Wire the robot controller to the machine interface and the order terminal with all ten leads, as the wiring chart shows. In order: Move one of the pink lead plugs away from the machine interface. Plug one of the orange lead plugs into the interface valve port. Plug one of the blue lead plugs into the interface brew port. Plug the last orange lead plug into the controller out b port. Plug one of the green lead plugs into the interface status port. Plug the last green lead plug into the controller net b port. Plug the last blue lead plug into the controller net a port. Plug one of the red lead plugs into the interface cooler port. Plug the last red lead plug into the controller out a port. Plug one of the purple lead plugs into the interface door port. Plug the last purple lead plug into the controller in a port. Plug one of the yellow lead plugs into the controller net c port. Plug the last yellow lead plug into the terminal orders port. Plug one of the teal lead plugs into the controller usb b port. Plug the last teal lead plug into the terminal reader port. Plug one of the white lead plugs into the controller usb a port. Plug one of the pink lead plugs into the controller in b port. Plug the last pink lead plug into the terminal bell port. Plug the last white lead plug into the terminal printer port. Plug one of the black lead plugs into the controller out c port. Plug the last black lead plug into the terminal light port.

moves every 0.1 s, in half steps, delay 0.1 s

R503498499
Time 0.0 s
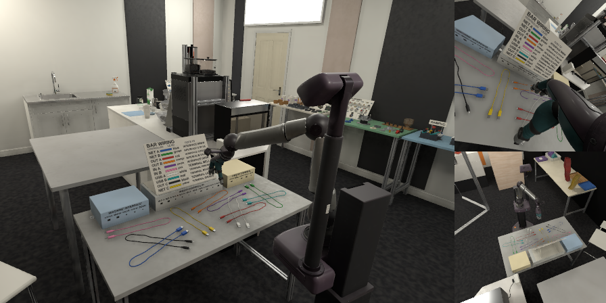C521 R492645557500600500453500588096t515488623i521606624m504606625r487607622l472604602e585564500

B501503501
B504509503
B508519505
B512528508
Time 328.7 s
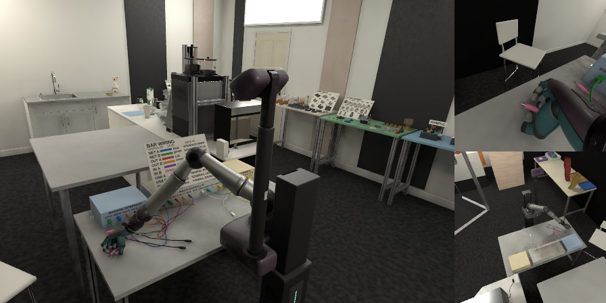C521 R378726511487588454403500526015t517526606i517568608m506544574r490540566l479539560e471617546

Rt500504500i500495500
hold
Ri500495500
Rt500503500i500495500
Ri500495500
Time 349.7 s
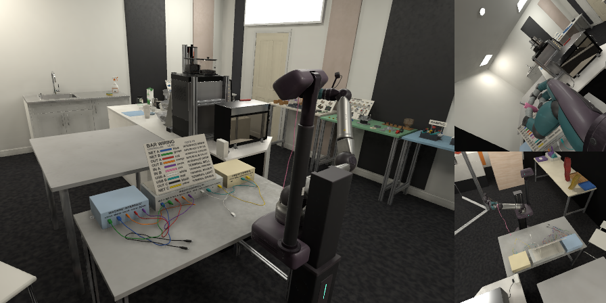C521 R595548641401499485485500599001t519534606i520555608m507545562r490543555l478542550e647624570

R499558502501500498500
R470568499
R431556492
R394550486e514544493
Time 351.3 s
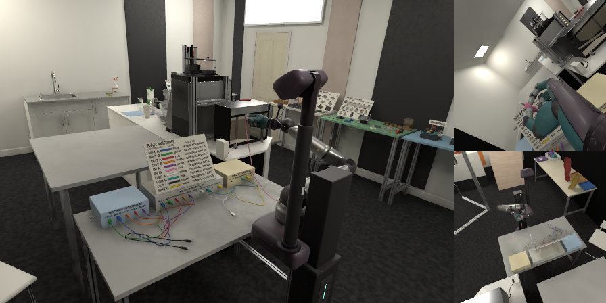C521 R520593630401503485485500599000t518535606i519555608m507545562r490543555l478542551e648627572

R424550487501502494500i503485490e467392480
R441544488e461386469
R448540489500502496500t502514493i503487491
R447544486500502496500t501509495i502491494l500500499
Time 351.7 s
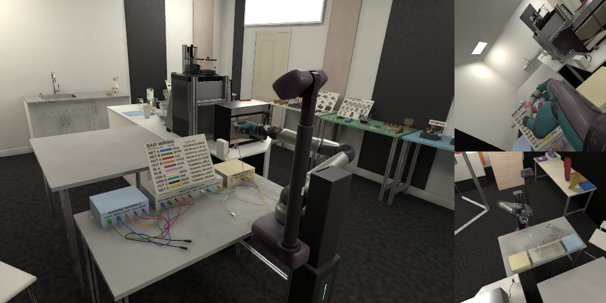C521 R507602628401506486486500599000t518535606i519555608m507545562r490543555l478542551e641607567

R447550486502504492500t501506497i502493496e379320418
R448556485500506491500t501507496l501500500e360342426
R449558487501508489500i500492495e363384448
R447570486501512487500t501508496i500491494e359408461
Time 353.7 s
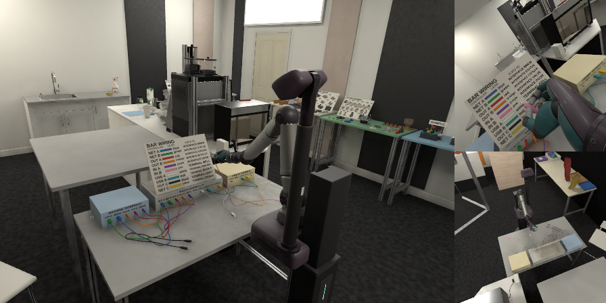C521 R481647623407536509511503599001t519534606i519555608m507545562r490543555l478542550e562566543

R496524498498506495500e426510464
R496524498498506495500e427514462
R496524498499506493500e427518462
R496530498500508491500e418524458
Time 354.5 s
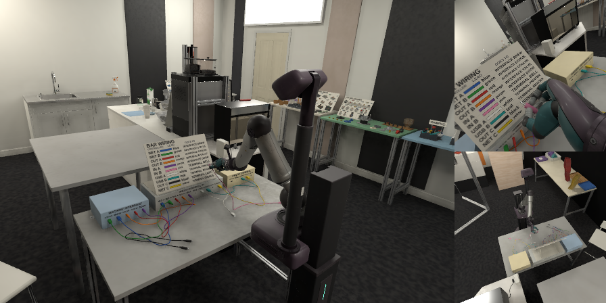C521 R479663623414548518523504597001t519534607i519555608m507545562r490543555l478542550e529577526

R488606503489530471500e368618423
R484626501485536466500t500509495i502491495e383626433
R479632502483540466500t500508496i502492496e410614456
R477626507480542467500t500510495i502490494e440582496
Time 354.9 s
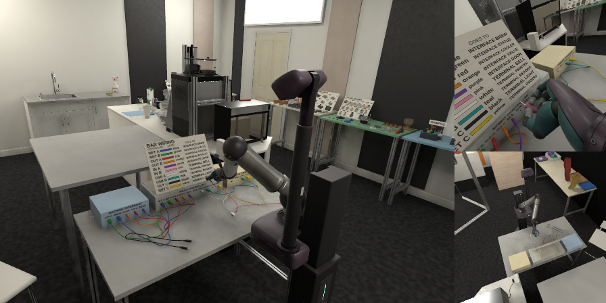C521 R476685624430565528542506590001t519534606i519555608m507545562r490543555l478542550e508598514

R473616512479544468500t501511494i502489493e466542544
R468598521480546471500t501513493i502487492e488512593
R461584526479546475500t501515492i503486491e500502628
R459568532480542477500t501516491i503485490e505510641
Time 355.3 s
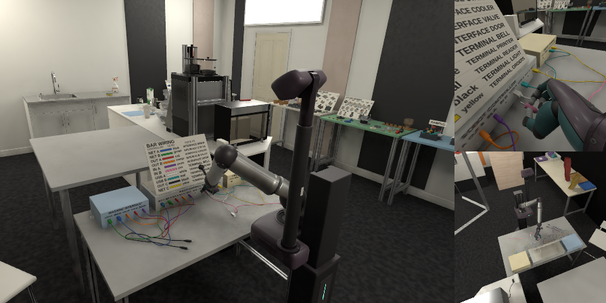C521 R471705628452580535566506575001t518534607i519555608m507545562r490543555l478542550e503604527

R460554534479536479500e507526638
R468542531479526484500t501516490i503485489e508532616
R478530527482516487500e507532589
R490518517486508491500e506524558
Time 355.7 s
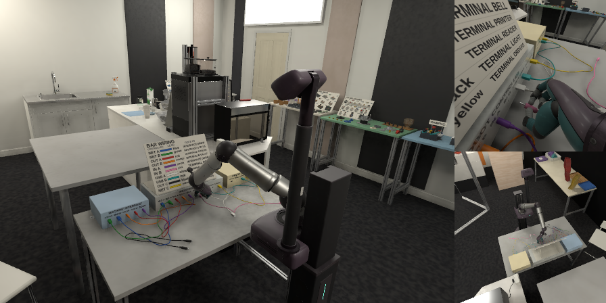C521 R465714633468589532579506561001t518534607i519555608m507545562r490543555l478542550e504608548

R496508509t501514492i503486491e504514530
Rt501510495i502490494
Rt500507496i501493495
hold
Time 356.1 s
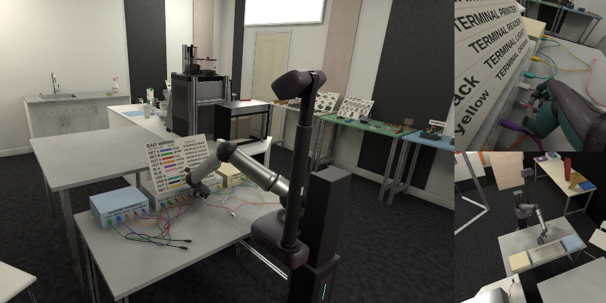C521 R464715634471591530580506559001t518534607i521555608m507545562r490543555l478542550e505610552

hold
hold
R504498500
R506498501
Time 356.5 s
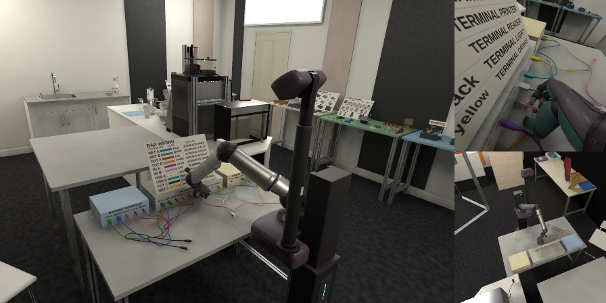C521 R464716634471591530580506559001t518534606i519556608m507545562r490543555l478542550e505610552

hold
R506498501
hold
hold
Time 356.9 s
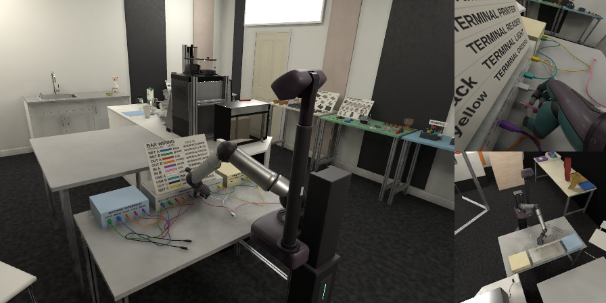C521 R465716635470591530580506559001t518534606i519556608m507545562r490543555l478542550e505610552

Rt501508496i502491496
hold
hold
R501498503498498499500
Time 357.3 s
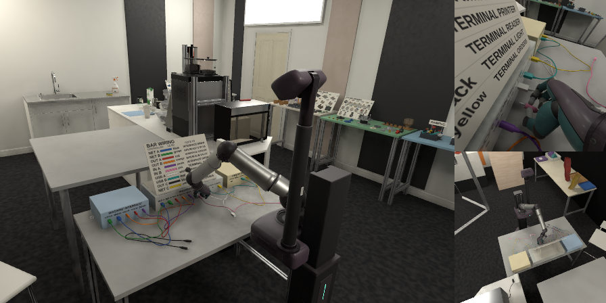C521 R465716635470591530580506559001t518534606i520555609m507545562r490543555l478542550e505610552

R498498504495494497500
R495498506492490494500e514498531
R491496509490488493500e519498540
R490496511491488491500e518502542
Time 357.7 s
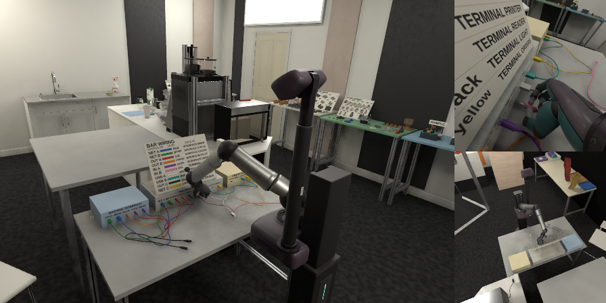C521 R464716635472593525577507563001t518534606i520555609m507545562r490543555l478542550e507609556

R490496513492490494500e514506535
R492498512e509510528
R492498512e507510523
R494498513e504512520
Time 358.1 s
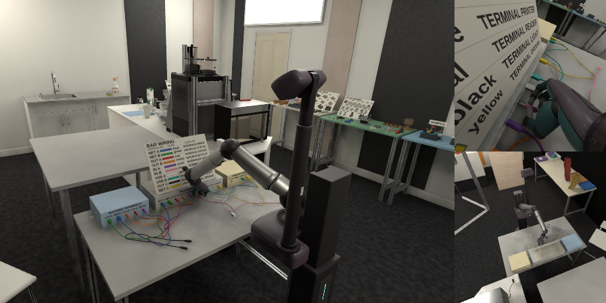C521 R462715638474594520575507566001t518534607i520555609m507545562r490543555l478542550e509610561

R492500512
R495498511
Rt502510495i501490493
Rt502512494i501488492
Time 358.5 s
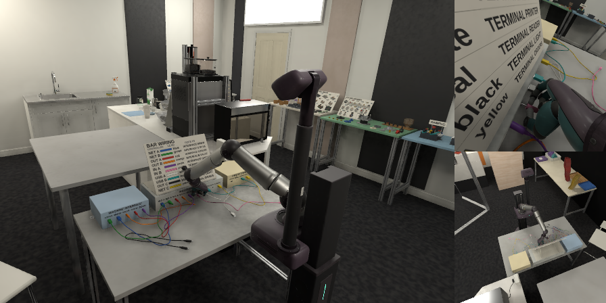C521 R461715639474594520575507566001t516534606i519555609m507545562r490543555l478542550e509612563

Rt503513493i502487491
Rt504515492i503485490
Rt504517490i502484488
hold
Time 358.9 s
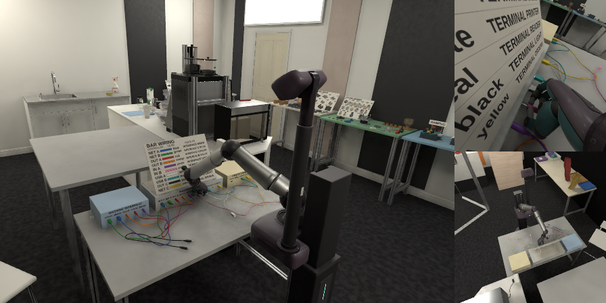C521 R460715639474594520575507566000t516535606i519555609m507545562r490543555l478542550e509612563

Ri504484489
hold
Ri504483488
Rt505523485i505478483m500500501
R499496502t506524484i506478482
Rt506525484i506477481
hold
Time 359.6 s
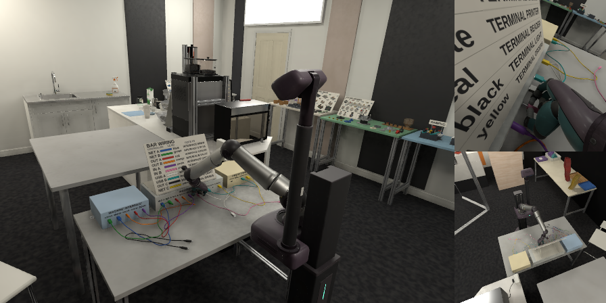C521 R460715639474594520575507566000t516535606i519555609m507545563r490543555l478542550e509612563

R497496503
R496494505500504500500
R492494507500506500500
R490494511500506500500
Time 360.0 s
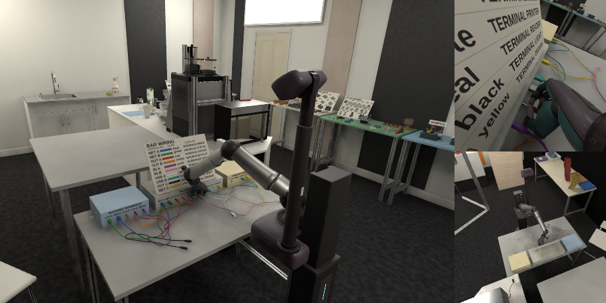C521 R460715639475595520576506565000t516535606i518555609m507545563r490543555l478542550e509613563

R489494515e502514519
R490492517501504503500e504514524
R489492519501504503500e506512520
R486492520
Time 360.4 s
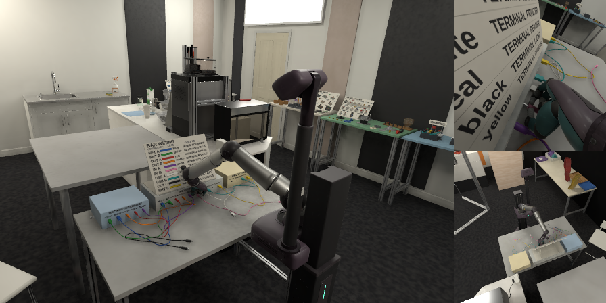C521 R460715639476595521578506563000t514536606i518555609m507545563r490543555l478542550e510614566

Rt507524484
R488492516
hold
hold
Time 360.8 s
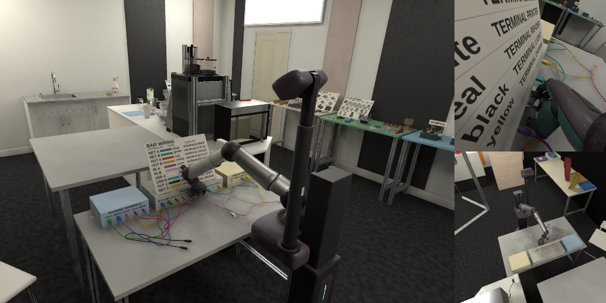C521 R460715641476595521578506562000t511537605i518555609m507545563r490543555l478542550e510615567

hold
hold
hold
R497496503
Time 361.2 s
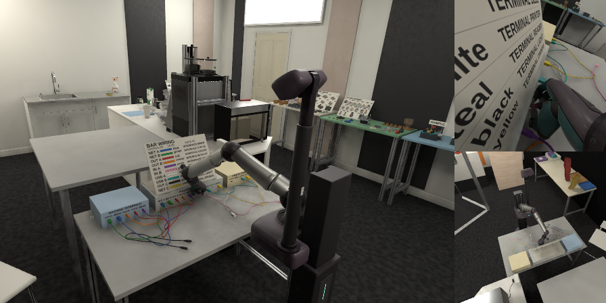C521 R458715642475594521578507562000t507538605i519553608m507545563r490543555l478542550e510615567

Ri505480483
hold
hold
hold
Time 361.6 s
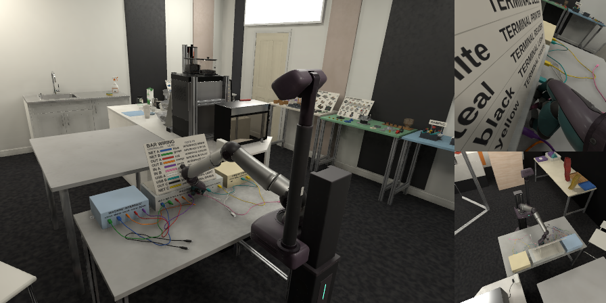C521 R458715642475594521578507562000t506538604i519552607m507545563r490543555l478542550e510615567

R501496498
R503496495
R506496492
R509496491t515520486i504482485m500500499
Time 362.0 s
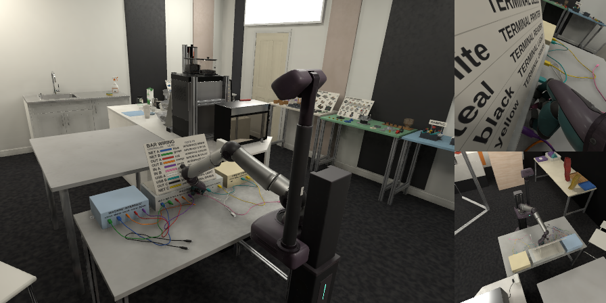C521 R458715641475594521578507562000t506538604i519552608m507545563r490543555l478542550e510614567

R511498490t515517490i503485489
R511498490t514513493i502489493m500501498r499501499l500501499
R510498489t514510495i501491495l500500499
R510498489m499500500
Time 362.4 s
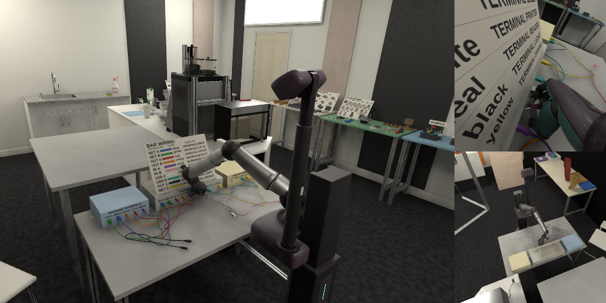C521 R460715639475594521578507562000t512536606i520554609m507546561r490544555l478543550e510613566

R512498488i501489492m500499501l500499501
R513498486t505513493i498488492r500500501
R516498485
R516498485
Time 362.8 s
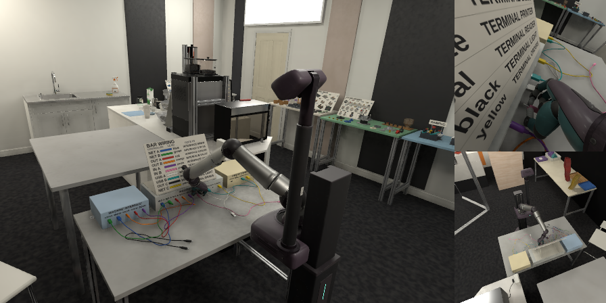C521 R462715637475594521578507562000t516535606i520555609m507545562r489544555l477542551e511610564

R511498490i501489493
R507498494
hold
hold
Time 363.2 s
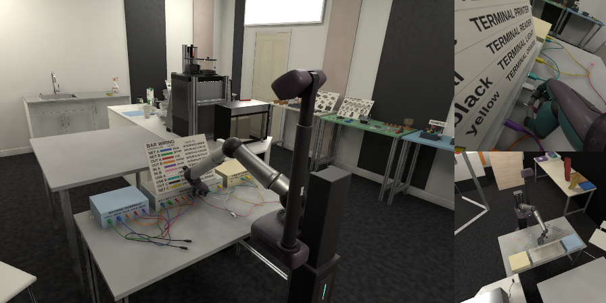C521 R463715636475594521578507562000t517535606i519555609m507545562r490544556l477542551e511609564

hold
R510498492t502511494i502490494
R520496481502500501500t502510495i502491495
R529496465506500501500t501509495i502492495l501500500
R536498455512500503500t501508496
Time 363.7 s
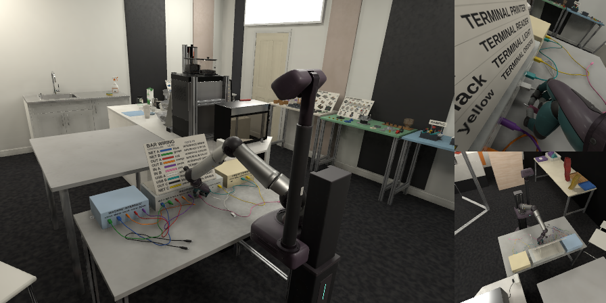C521 R465714633475594523578506562000t516535606i519555609m507545562r490544556l478542551e512606562

R541508450522500506500i501493495e479480431
R542520453527500508500t501507497i500493496e465496418
R529540467522500506500
R514552484512500503500
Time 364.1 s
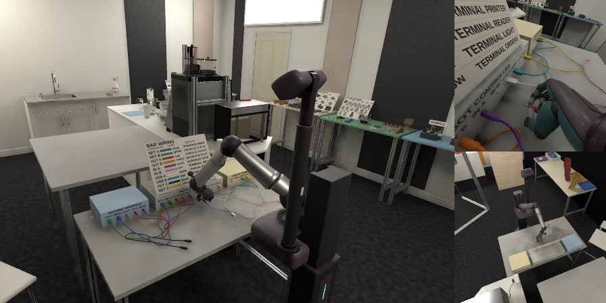C521 R471718625471589535578501563000t515535606i518555609m507545562r490544556l478542551e507604549

R505550498
R500534500
R501516498
Rt501506497
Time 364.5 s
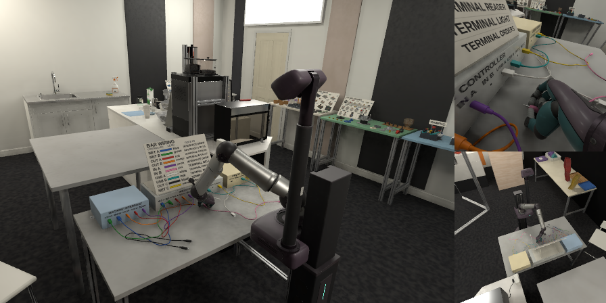C521 R472725625471588537578500563000t515535606i518555609m507545562r490544556l478542551e504610549

hold
hold
hold
Rt501503499i501496498
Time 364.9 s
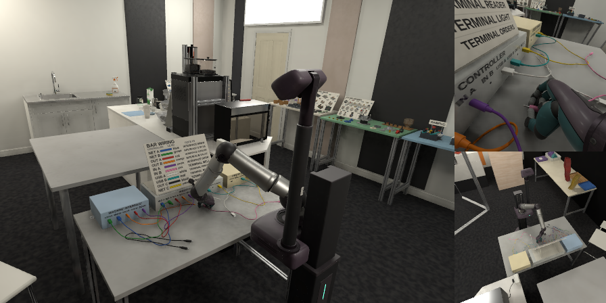C521 R472725625471588536578500563000t515535606i518555609m507545562r490544556l478542551e504610549

Rt501500500i500499500
Rt500498500i500502500
Rt500496500i500504500
Rt500491499i499512498m500499503r500499502l500499501
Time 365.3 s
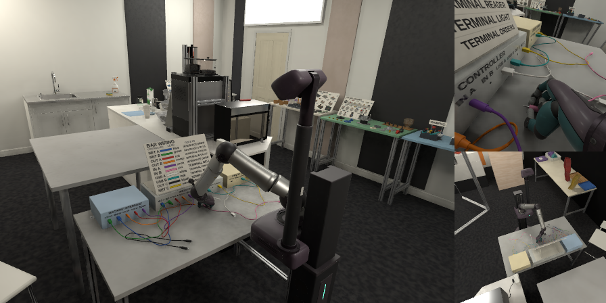C521 R472725625471588536578500563004t515533606i518558609m507545562r490544556l478542551e504610549

Rt501490500m500499506r500498505l501497503
Rt502497501i499506499m500500507r500499503l501498505
Rt502501501m500500506r500498506
R503494499m500500506r500500504l500500502
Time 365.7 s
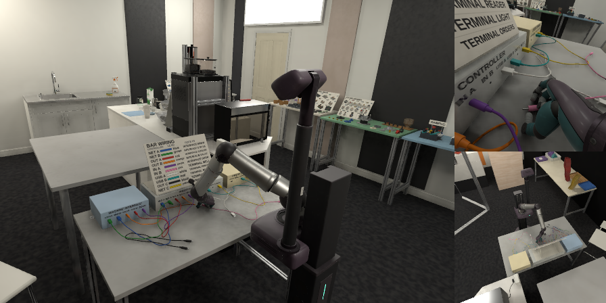C521 R472725625471588536578500563015t516526607i517567608m507544569r490542560l479539555e504610549

R505484498i500499500l500501503
R508472493r500500502
R516460485m499500501r500500502l500500503
R522458477
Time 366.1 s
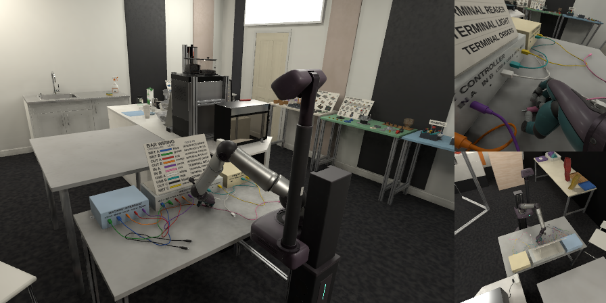C521 R473721624471588536578500563013t517527607i517566608m507544573r490541564l478540558e506606548

R527462471m500500501r500499501
R526472472r500499501l501500501
R520482476
R514490484
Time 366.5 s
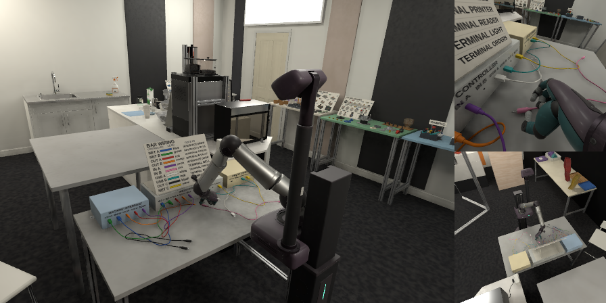C521 R477716619471588536578500563013t517527607i517566608m506544574r490540566l479539559e509600544

hold
hold
hold
R504498500500496500500e498500490
R506496501500490500500
